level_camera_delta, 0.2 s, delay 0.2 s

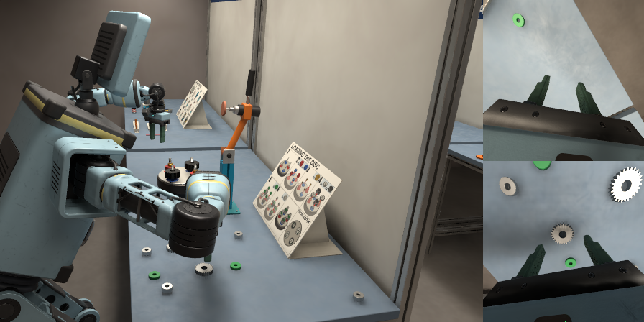R -69 646 1084, 0 100 0, -27 0 96, 76. L -341 526 1795, 0 100 0, -79 0 61, 52. Base. Camera 719, 2 32 95, 100 -6 0

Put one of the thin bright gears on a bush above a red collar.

R501518499500500500500 L500500500 B500500500
